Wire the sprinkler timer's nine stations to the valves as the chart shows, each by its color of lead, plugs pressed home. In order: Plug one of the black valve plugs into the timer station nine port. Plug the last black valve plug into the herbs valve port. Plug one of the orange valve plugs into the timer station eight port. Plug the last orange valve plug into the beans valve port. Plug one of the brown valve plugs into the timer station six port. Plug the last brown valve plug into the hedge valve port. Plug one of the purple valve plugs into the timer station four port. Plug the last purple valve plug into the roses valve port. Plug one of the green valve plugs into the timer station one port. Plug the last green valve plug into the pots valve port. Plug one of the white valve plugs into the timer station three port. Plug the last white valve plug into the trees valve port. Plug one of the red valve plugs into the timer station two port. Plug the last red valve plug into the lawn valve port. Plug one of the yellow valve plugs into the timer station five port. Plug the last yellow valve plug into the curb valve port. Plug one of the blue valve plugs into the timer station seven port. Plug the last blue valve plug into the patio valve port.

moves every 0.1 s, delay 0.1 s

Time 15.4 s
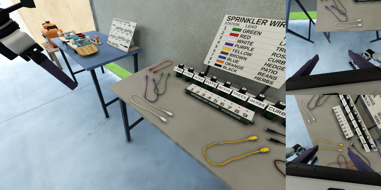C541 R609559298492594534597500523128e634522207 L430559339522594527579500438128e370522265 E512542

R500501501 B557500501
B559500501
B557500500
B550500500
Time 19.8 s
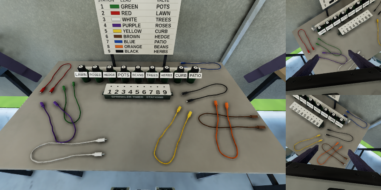C549 R592557321486594531591500542128e636519240 L409557323515594531590500456128e365519240 E500550

R492513512490518497460
R489517516487522497460
R487519519486524498460e476482545
R486519519485525499460
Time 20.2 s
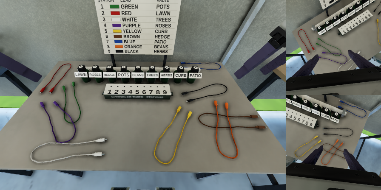C549 R588563327497598518599500517088e629508251 L409557323515594531590500456128e366519240 E500550

R486520518485526501460
R486519518485526502460
R486520519486525504469
R487521519486525505500
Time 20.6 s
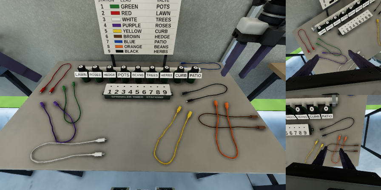C549 R582571335499600494597500477048e617505272 L409557323515594531590500456128e366519240 E500550

R488521517487526506500
R490523514488526508500e482518524
R492526512489525510500e489524518
R494528509490525511500e498531513
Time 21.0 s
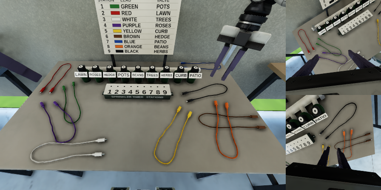C549 R576581342483596476581500441032e606511285 L409557323515594531590500456128e366519240 E500550

R495529507490526511500e504533505
R496530506492525512500
R496531506493523512500
R495532504495519510500
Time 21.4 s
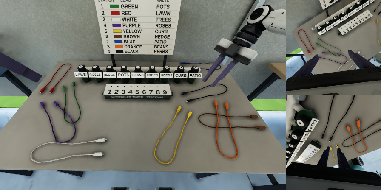C549 R574594346457586474553500415032e606525289 L409557323515594531590500456128e366519240 E500550

R493532502497514507500
R492530500499508504500
R492527499500503502500
R494519499
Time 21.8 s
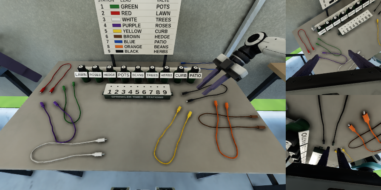C549 R571608347442579480533500406032e609536288 L409557323515594531590500456128e366519240 E500550

R496511499
R498505500
hold
hold
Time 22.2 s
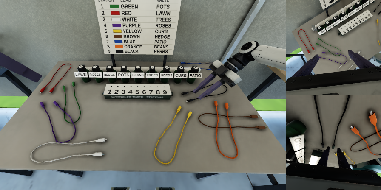C549 R569614347442579480532500405032e609539288 L409557323515594531590500456128e366519240 E500550

hold
R496506498500500500497
R492512496500500500494
R490516495
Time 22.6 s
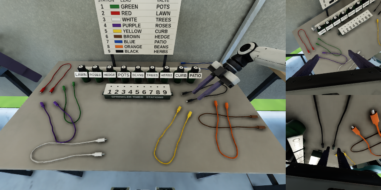C549 R568616346442579480532500405032e609539288 L409557323515594531590500456128e366519240 E500550

R489515496
R491512497
R494509498
hold
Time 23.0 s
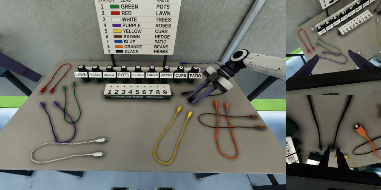C549 R564621345442579480532500405026e609542287 L409557323515594531590500456128e366519240 E500550

hold
R499503499500500500474
hold
hold
hold
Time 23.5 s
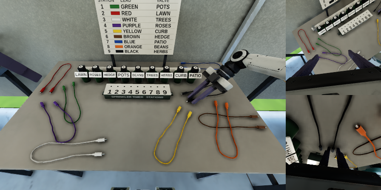C549 R564621345442579480532500405025e609542287 L409557323515594531590500456128e366519240 E500550

R498503500500500500500
hold
hold
hold
R499499500
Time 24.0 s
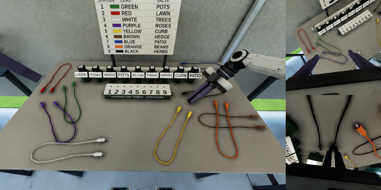C549 R564621345442579480532500405012e609542288 L409557323515594531590500456128e366519240 E500550

R499493500500499499500
R498482501502496495500
R496474502504492491500
R495468502507488486500
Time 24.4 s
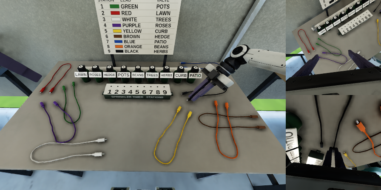C549 R563616345447582480536500407012e609539287 L409557323515594531590500456128e366519240 E500550

R494465502509484481500
R494463501511482479500e489459503
R495463500513482480500e490458499
R497463500515482481500
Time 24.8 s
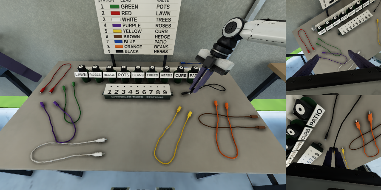C549 R560601345477596484558501418011e607523288 L409557323515594531590500456128e366519240 E500550

R497463501516481482500
R496463501517481483500
R494466500518482484500
R489473500519482486500e496473488
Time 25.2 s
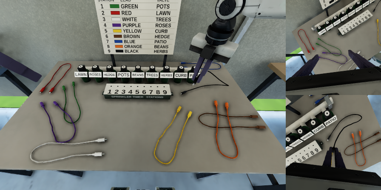C549 R559584345506600508579501438011e604507285 L409557323515594531590500456128e366519240 E500550

R482480501520481488500e493476491
R473489503521481489500
R466496504522482490500
R464501505523482492500
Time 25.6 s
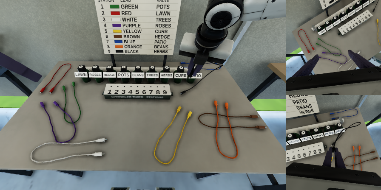C549 R549577346517589542593500463011e602497281 L409557323515594531590500456128e366519240 E500550

R464504505523482494500
R467509505521483496500
R471515506519484498500
R479526506514488499500
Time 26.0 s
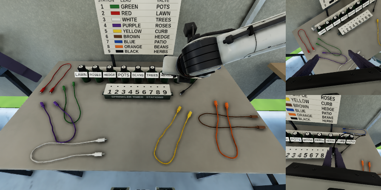C549 R534580348509569572599499489011e593496285 L409557323515594531590500456128e366519240 E500550

R487536507509493500500e495542523
R494542509e502552521
R500542511e503546514
R501534513501499500500e503535508
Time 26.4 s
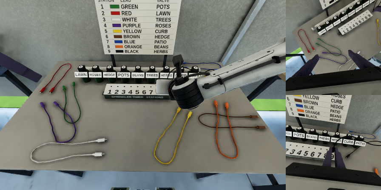C549 R529597351502560580600500497011e591512295 L409557323515594531590500456128e366519240 E500550

R501524514e505528504
R501512515e502516502
R501504515e502506500
R500500511e500501500
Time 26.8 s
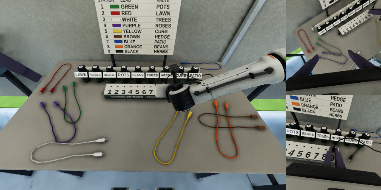C549 R529605358502559580600500498011e592525297 L409557323515594531590500456128e366519240 E500550

R501500507
hold
hold
hold
